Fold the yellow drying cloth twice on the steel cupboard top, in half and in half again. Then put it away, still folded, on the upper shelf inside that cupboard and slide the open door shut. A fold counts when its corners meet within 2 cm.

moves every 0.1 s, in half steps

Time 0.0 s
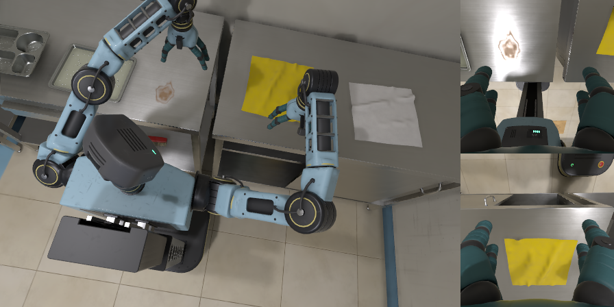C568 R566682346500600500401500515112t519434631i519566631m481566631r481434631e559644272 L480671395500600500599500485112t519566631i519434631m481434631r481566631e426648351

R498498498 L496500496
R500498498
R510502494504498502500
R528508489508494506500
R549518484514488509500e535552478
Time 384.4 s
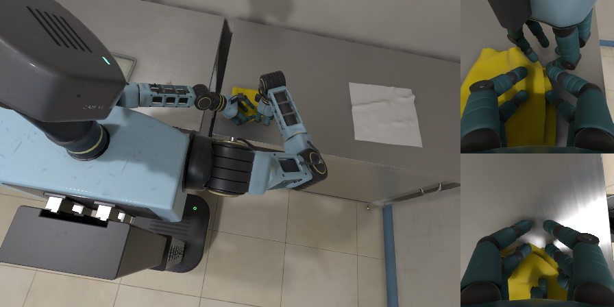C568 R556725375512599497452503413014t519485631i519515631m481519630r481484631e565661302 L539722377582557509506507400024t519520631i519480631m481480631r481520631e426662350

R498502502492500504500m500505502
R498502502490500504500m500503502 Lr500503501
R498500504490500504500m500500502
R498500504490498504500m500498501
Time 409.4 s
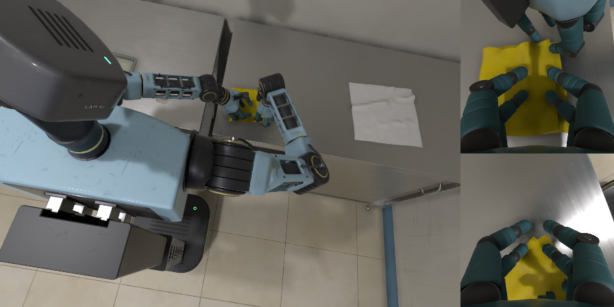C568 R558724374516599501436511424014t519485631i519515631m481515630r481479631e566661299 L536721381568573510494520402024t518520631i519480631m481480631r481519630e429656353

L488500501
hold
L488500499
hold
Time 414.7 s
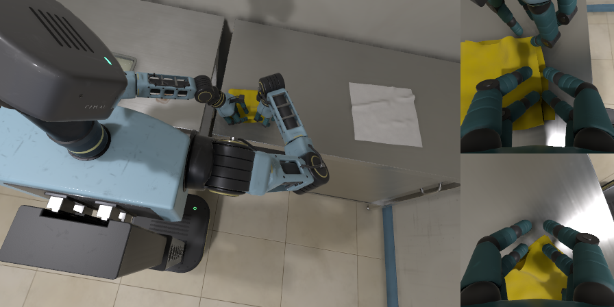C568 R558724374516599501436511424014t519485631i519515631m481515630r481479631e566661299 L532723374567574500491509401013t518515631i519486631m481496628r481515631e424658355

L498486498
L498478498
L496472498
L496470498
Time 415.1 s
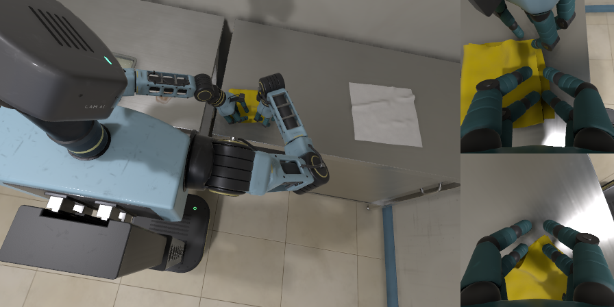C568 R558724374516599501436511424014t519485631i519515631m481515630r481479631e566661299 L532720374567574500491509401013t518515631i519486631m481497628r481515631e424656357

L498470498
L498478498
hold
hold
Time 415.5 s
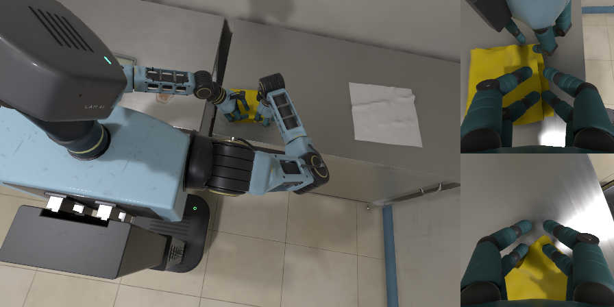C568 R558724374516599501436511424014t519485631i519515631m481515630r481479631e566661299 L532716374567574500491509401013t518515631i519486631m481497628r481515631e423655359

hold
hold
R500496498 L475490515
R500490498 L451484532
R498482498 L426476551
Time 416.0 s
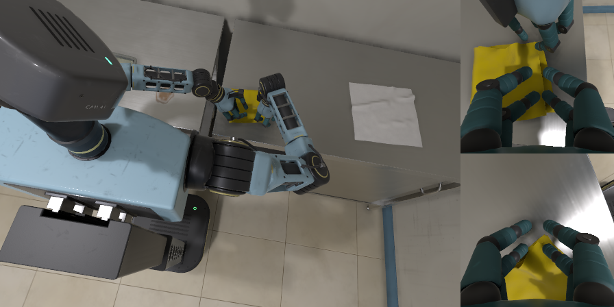C568 R558724374516599501435511424014t519485631i519515631m481515630r481479631e566661299 L530716376567574500491509401013t518515631i519486631m481497628r481515631e420655360

R496476498 L411472560
R496470498 L409470560e419484534
R498470498 L417472556
R498476498 L442478539
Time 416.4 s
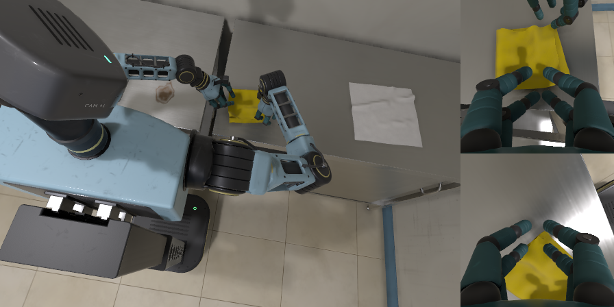C568 R557720374516599501435511424014t519485631i519515631m481516631r481479631e567659299 L516711386567574501491509401013t518515631i519486631m481497628r481515631e407653366

R500486498
hold
hold
hold
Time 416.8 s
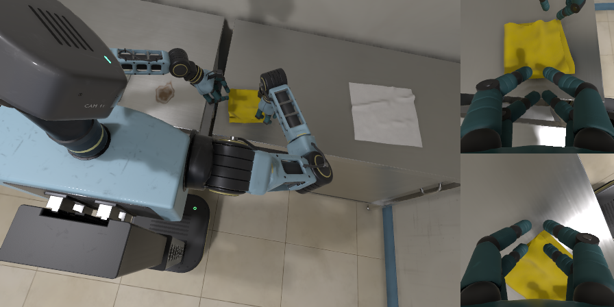C568 R558719374516599501435511424014t519485631i519515631m481516631r481479631e567659299 L513710388567574500491509401013t518515631i519486631m481497628r481515631e404652367

hold
hold
hold
R492498502498490502500t500487500i500513500m500512500r500493500
R486496509498480504500t500478500i500521500m500520500r500485500
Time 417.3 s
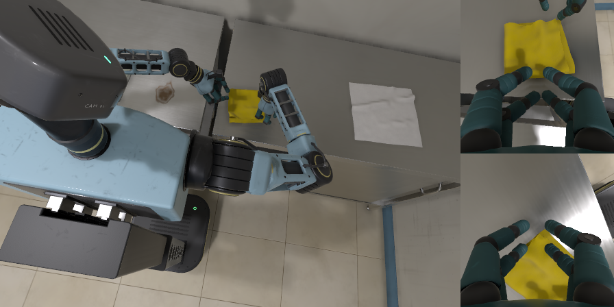C568 R557719374515599501437510423026t519479631i519521632m481521631r481476631e567659299 L513710388567574500491508401013t518515631i519486631m481497628r481515631e404652367

R479496513496470506500
R475494517494464508500
R473494519494458508500e489510523
R471494519494456508500
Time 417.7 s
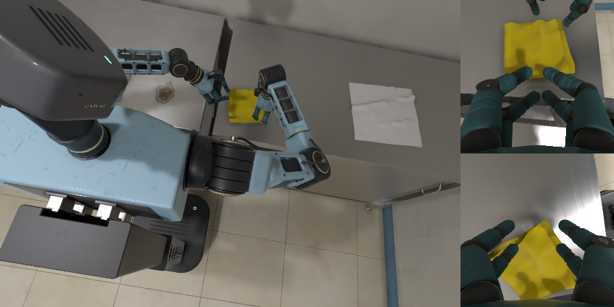C568 R554718377511599500453506412056t519464631i519535631m481535631r481464631e566659302 L513710388567574500491508401013t518515631i519486631m481497628r481515631e404652367

R471494519496456508500
R471494519496456508500
R471494519496456510500
R471494521496454510500
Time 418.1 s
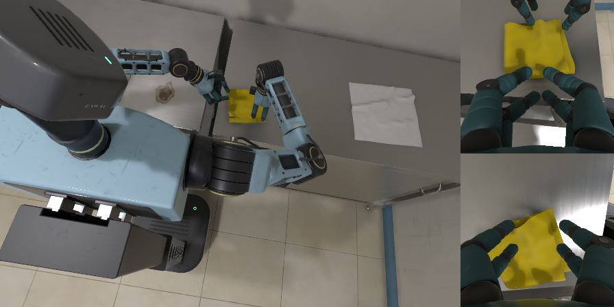C568 R549718380506600500475502403056t519464631i519536631m481536631r481464631e565660305 L513710388567574500491509401013t518515631i519486631m481497628r481515631e404652367

R471494521498456510500
R471494519498456508500
R475494517500462508500
R479496513500468506500
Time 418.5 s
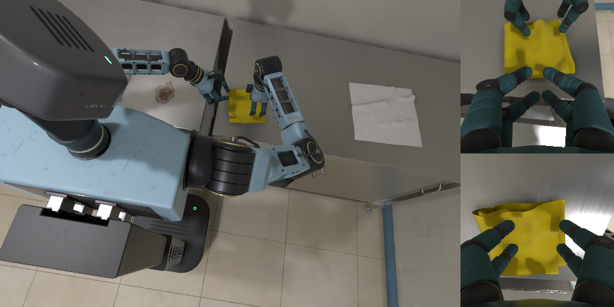C568 R545717384502600500498500400056t519464631i519536631m481536631r481464631e563660309 L513710389567574500491508401013t518515631i519486631m481497628r481515631e404652367

R486496509500480504500
hold
hold
hold
hold
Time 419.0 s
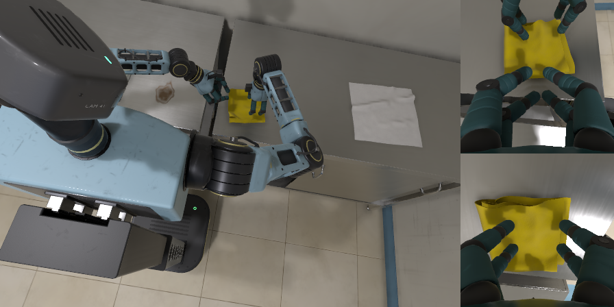C568 R544717385500600500504500400056t519464631i519536631m481536631r481464631e563660310 L513710388567574500491508401013t518515631i519486631m481497628r481515631e404652367

R492510502
R488522507
R488532507
R492534502
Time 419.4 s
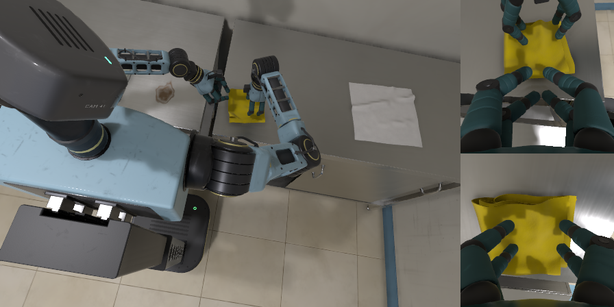C568 R543720386500600500504500400056t519464631i519536631m481536631r481464631e562661311 L513710388567574500491508401013t518515631i519486631m481497628r481515631e404652367

R496530500
R498526498
R498522498
R498518496
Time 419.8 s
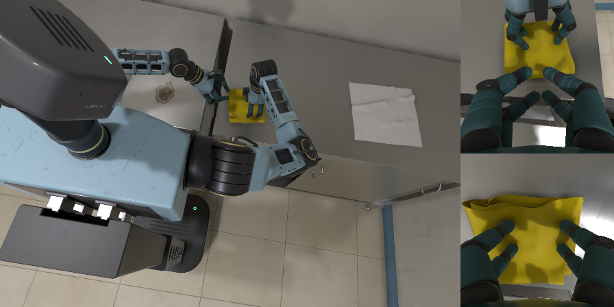C568 R543725386500600500504500400056t519464631i519536631m481536631r481464631e561662311 L513710388567574500491508401013t518515631i519486631m481497628r481515631e404652367

hold
R498506498
Ri500501500r500499500
Rm500501501
Rt499500501
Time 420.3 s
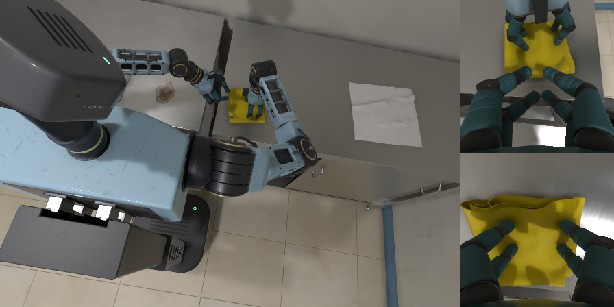C568 R543725386501600500504500400057t519463631i519536631m481536631r481464631e560663312 L512710388567574500491509401013t518515631i519486631m481497628r481515631e404652367

Ri500501500
Rt499500500
Rm500501500
Ri500501500
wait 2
R498506496498500500500
R498506496496500500500
hold
Rt501500500
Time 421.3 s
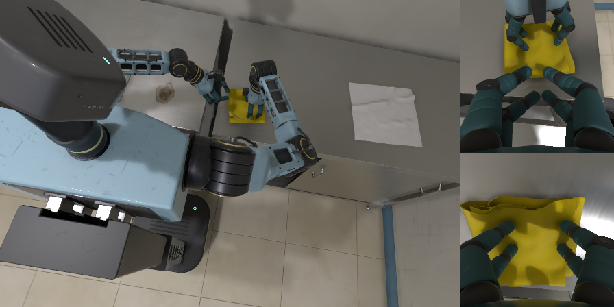C568 R543725386501600499504499400057t518463631i519536631m481537631r481464631e560663312 L512710388567574500491509401013t518515631i519486631m481497628r481515631e404652367

hold
hold
R498506498t500501500
Rr500499499
hold
Rr500499500
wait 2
Ri500509500m500510500
hold
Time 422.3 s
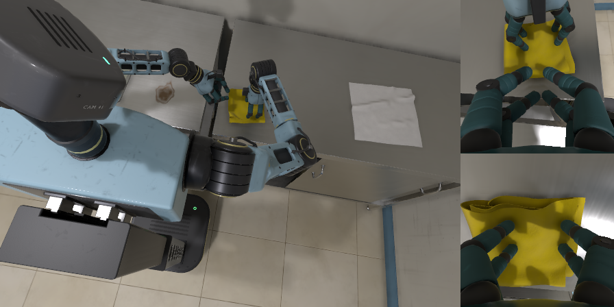C568 R543725386501600499504499400060t519464631i519539631m481540631r481464631e560663312 L512710388567574500491509401013t518515631i519486631m481497628r481515631e404652367

Ri500509500
Rt500500501i500506500m500506500
hold
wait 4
R498506496498500498500
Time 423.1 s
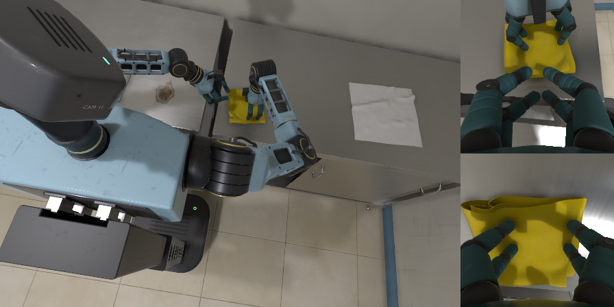C568 R543725386501600499504499400066t519464631i519546631m481545631r481464631e560663312 L512710388567574500491509401013t518515631i519486631m481497628r481515631e404652367

R498506496500500498500
hold
R498506496500500498500
hold
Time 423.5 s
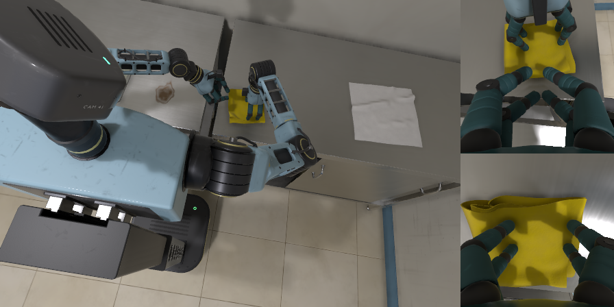C568 R543725386502600500504500400066t519464631i519546631m481545631r481464631e560663312 L512710388567574500491509401013t518515631i519486631m481497628r481515631e404652367

hold
hold
Ri500491500m500492500
Ri500488500m500488500
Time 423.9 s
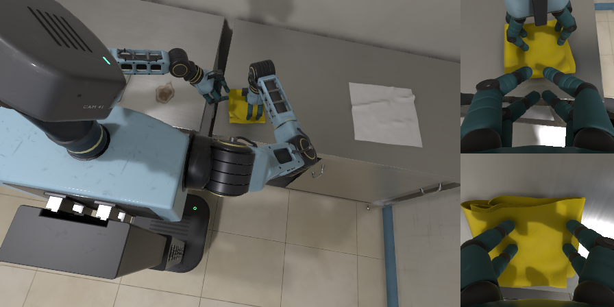C568 R543725386502600500504500400063t519463631i519543631m481543631r481464631e560663312 L512710388567574500491509401013t518515631i519486631m481497628r481515631e404652367

Ri500488500m500488500
R498506498i500490500m500489500
Ri500491500m500491500
Ri500491500m500491500
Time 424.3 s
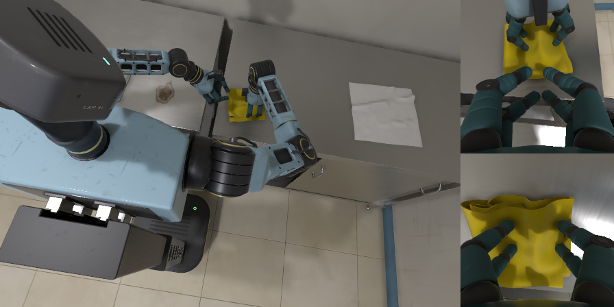C568 R543725386502600499504499400052t519463632i519532631m481533631r481463631e560663312 L512710388567574500491509401013t518515631i519486631m481497628r481515631e404652367

Ri500492500m500492500r500499500
Ri500492500m500492500
Rm500493500
hold
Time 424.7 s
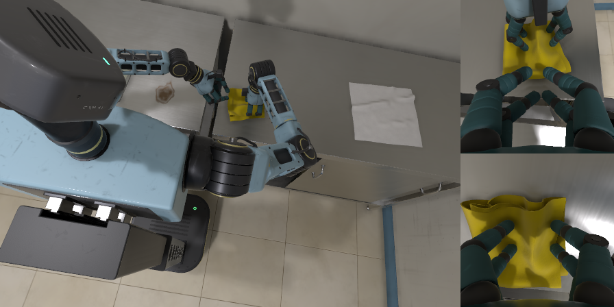C568 R543725386502600499504499400045t519463632i519524631m481525631r481463631e560663312 L512710388567574500491509401013t518515631i519486631m481497628r481515631e404652367

hold
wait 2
Rt500515500i500495500m500494501r500508501
Rm500494500
Rt500515500r500508501
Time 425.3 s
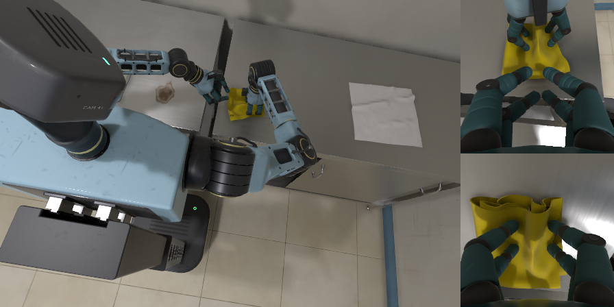C568 R543725386502600499504499400032t519473632i519520631m481521631r481467631e560663312 L512710388567574500491509401013t518515631i519486631m481497628r481515631e404652367

Rt500509499r500508500
Rr500508500
Rr500508500
Rr500508500
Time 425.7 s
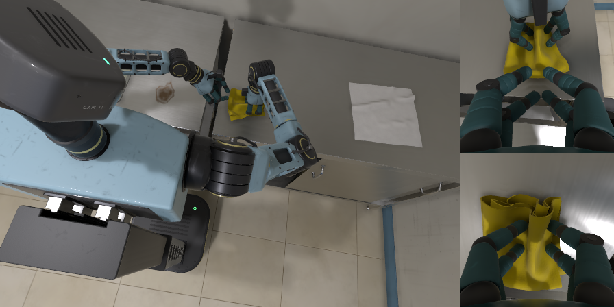C568 R543725386502600500504499400023t519480631i519519631m481519631r481474631e560663312 L512710388567574500491509401013t518515631i519486631m481497628r481515631e404652367

Rr500508499
hold
hold
Rr500503500
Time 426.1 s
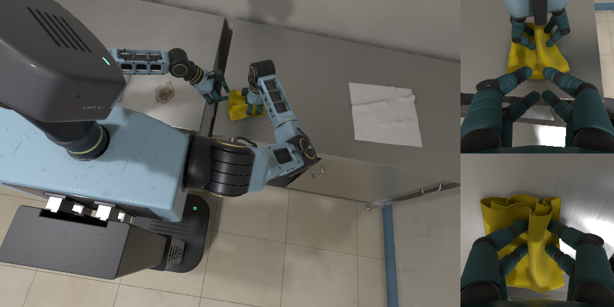C568 R543725386502600499504499400022t519481631i519519631m481519631r481481631e560663312 L512710388567574500491509401013t518515631i519486631m481497628r481515631e404652367

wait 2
R498508498498500500500t500504500i500496500m500497500r500504500
R498508498496500500500i500495500m500496500r500505500
Rt500505500r500505500
Rt500505500i500495500m500496501r500505500
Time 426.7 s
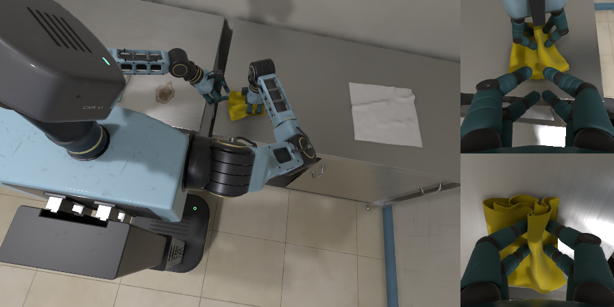C568 R543725386502600498504498400016t519485631i519516631m481516630r481485631e560663313 L512710388567574500491509401013t518515631i519486631m481497628r481515631e404652367

Rt500505500i500495500r500505500
R500508496t500505500i500495500m500496500r500505500
Rt500503500i500494500m500495500r500505500
Rt500500499i500499500m500495500r500506500
Rt500500499i500499499m500495499r500506499
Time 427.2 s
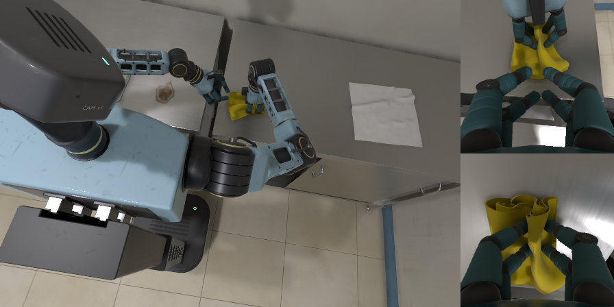C568 R543725386502600498504498400013t519486631i519515632m481514632r481488632e559663313 L512710388567574500491509401013t518515631i519486631m481497628r481515631e404652367

Rm500499499r500507499
Rt500505499i500492497m500493497r500508497
Rt500512495i500481492m500481492r500518491
Rt500518491i500471485m500471485r500527484
Rt500518491i500471484m500470483r500529482
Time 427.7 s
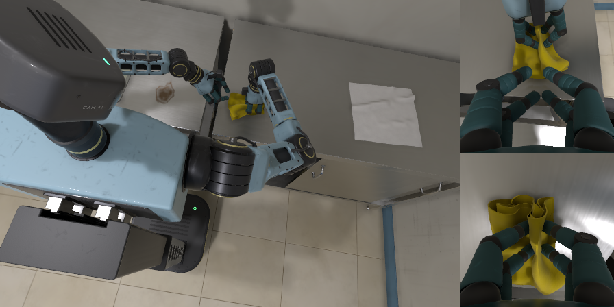C568 R543725386502600497504497400005t519490629i519511630m481512631r481491631e559663313 L512710388567574500491509401013t518515631i519486631m481497628r481515631e404652367

hold
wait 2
R500500498
R500492498
R500480498
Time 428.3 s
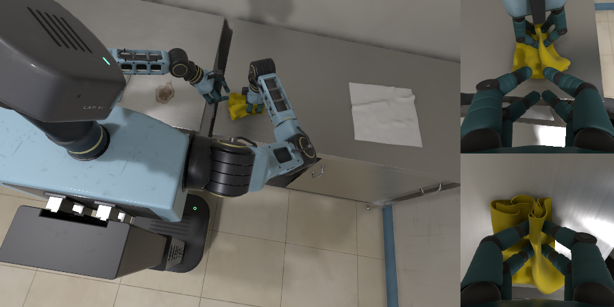C568 R543724386502600497504497400003t519491629i519510630m481510630r481492631e560663313 L513710388567574500491508401013t518515631i519486631m481497628r481515631e404652367

R498468498
R498452498502500502500
R498442496
R498434498502500502500
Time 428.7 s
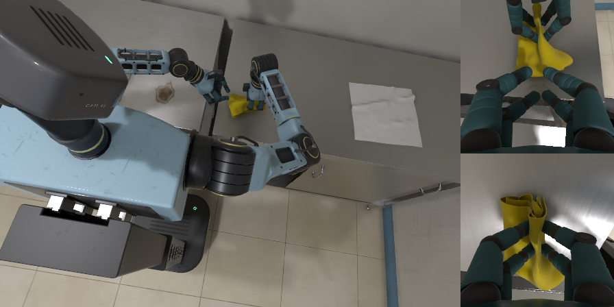C568 R543717386501600498504498400003t519491629i519510630m481510630r481492631e561661312 L513710388567574500491508401013t518515631i519486631m481497628r481515631e404652367

R498432498
R498430498502500502500
R498434498
R496442498
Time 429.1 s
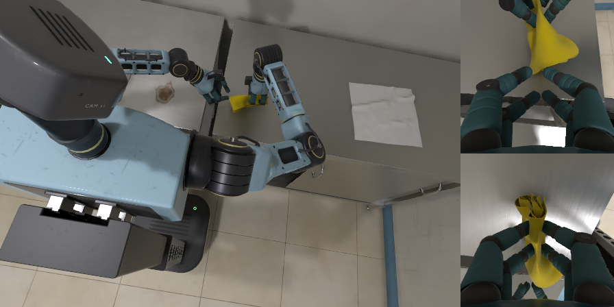C568 R543707386501600499504499400003t519491629i519510630m481510630r481492631e564658312 L513710389567574500491508401013t518515631i519486631m481497628r481515631e404652367

R498450498502500500500e500494506
R498462498
R498476498
R498486498
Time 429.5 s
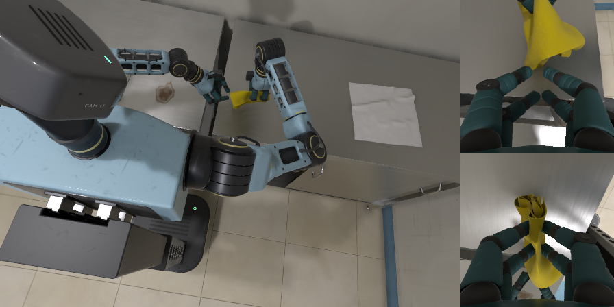C568 R543701386501600500504500400003t519491629i519510630m481510630r481492631e564657313 L513710388567574500491508401013t518515631i519486631m481497628r481515631e404652367

hold
hold
hold
hold
R503482482500484500500 L475496483
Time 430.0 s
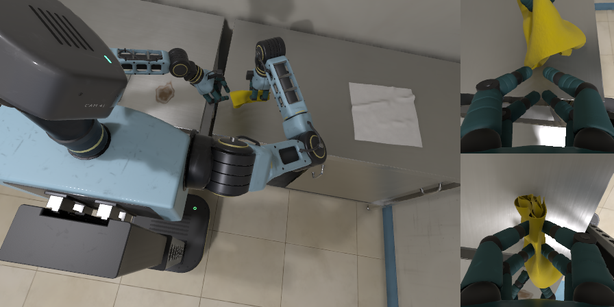C568 R543701386501600500504500400003t519491629i519510630m481510630r481492631e564657313 L513710388567574500491508401013t518515631i519486631m481497628r481515631e404652367

R510466465500468500500 L451494470500502502500
R518448449500450500500 L426490453
R521436439500438502500 L409488442500504502500
R523428433498432500500 L401486437500504504500
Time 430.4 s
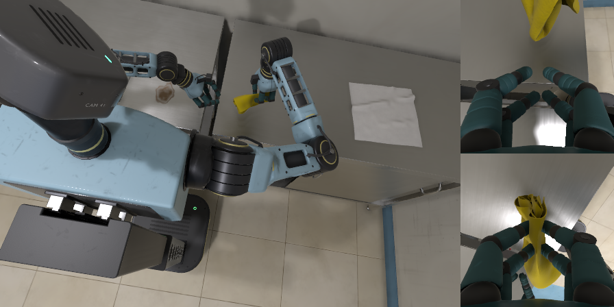C568 R546694379500600501530501405003t519491629i519510630m481510630r481492631e569652308 L502709382566575500490509401013t518515631i519486631m481497628r481515631e393652367

R525426431498430500500 L399488435e400488495
R527426429498430500500 L399488435498504504500
R527426429498428500500 L397488435498504504500
R527426429498428500500 L397488435498504504500
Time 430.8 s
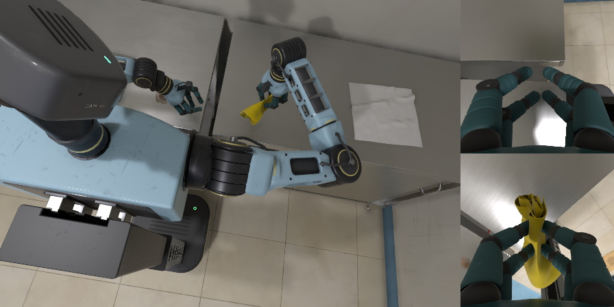C568 R550682368501600501563500422003t519491629i519510630m481510630r481492631e576642298 L486707372565576499488509401013t518515631i519486631m481497628r481515631e377650366

R527426429498428500500 L397488433498504504500
R527426429498428500500 L397488433498504504500
R527424429496428500500 L395488433498506504500
R525424429496428500500 L393490435498504506500e408470456
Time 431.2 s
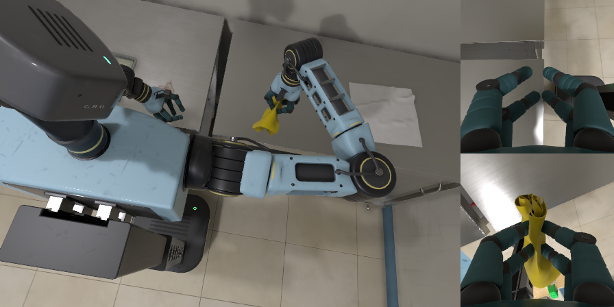C568 R555671357501600501587499451003t519491629i519510630m481510630r481492631e580622286 L470705362564577498486508401013t518515631i519486631m481497628r481515631e362648361

R525424429498428502500 L389494437498504508500e408464450
R523428427498432502500 L379506446496500510500e407460440
R523432427500436502500 L368520454497498514500
R521436427498440502500 L360532462497494516500
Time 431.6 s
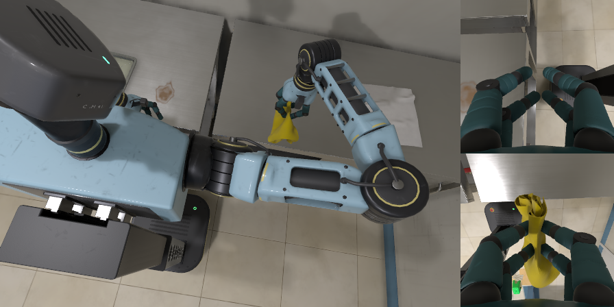C568 R559660347501600501599499486003t519491629i519510630m481510630r481492631e574599273 L452706355559580497486507401013t518515631i519486631m481497628r481515631e347643352

R519440427498444502500 L356540469497492518500
R519442429498446502500 L357544473497492520500
R519444431498446500500 L355546475497492520500
R519446431498446500500 L355546477499490520500
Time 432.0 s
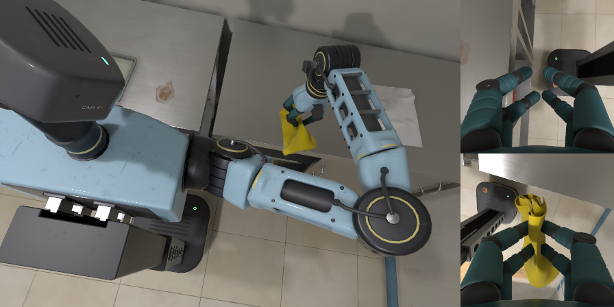C568 R562652336500600500599500515003t519491629i519510630m481510630r481492631e567592261 L430713351552586499490505401013t518515631i519486631m481497628r481515631e334636337

R519446431498446500500 L353546475499490520500
R519446431500448500500 L353546475499490522500
R519444429498448500500 L353546475499490522500
R519444431498446500500 L355546477499490522500
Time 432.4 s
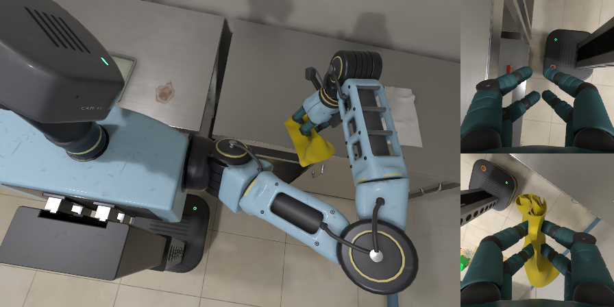C568 R565643326501600501591499542003t519491629i519510630m481510630r481492631e560592250 L407720347542591501495503400013t518515631i519486631m481497628r481515631e328627322

R519446431498446500500r500527483 L355546477501490520500
R519446433498446502500 L355548477501490520500
R517448433498448502500 L359546479501490520500e493464446
R515452441498454500500 L373540480501490518500e498474456
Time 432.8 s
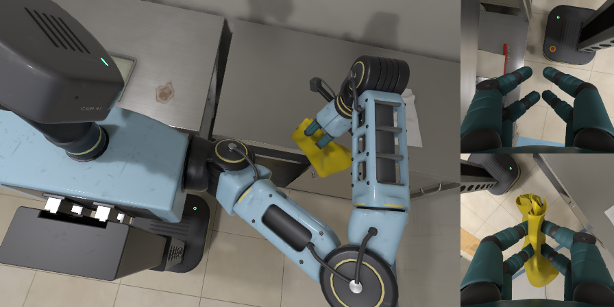C568 R567635315500600501575500566003t519491629i519510630m481510630r481492631e555596242 L384728344533594503500504400013t518515631i519486631m481497628r481515631e326620312

R514460449498462500500 L393532483501492516500
R510474467498474500500 L429522487
R507486482 L460512494
R504494494
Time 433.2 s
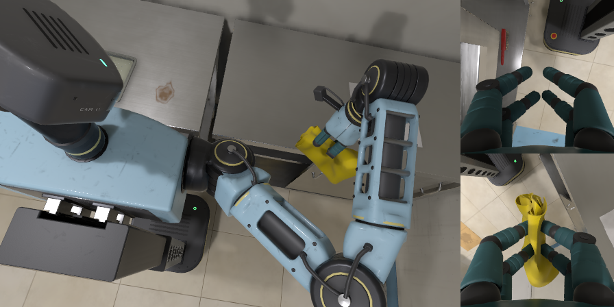C568 R569631310500600500565500576003t519491629i519510630m481510630r481492631e553598239 L373731342528596505503504400013t518515631i519486631m481497628r481515631e325617308

hold
hold
hold
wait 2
L502500500
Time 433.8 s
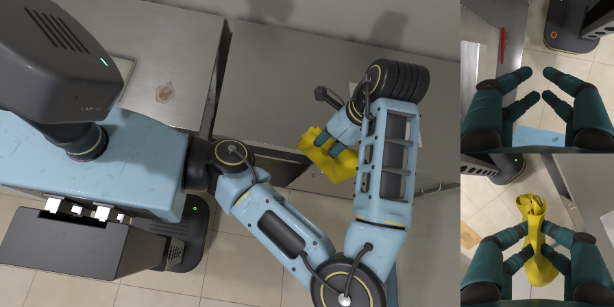C568 R569631310500600500565500576003t519491629i519510630m481510630r481492631e553598239 L373731342527596505503504400013t518515631i519486631m481497628r481515631e325617308

R502500502 L504502502
hold
hold
hold
R500500500
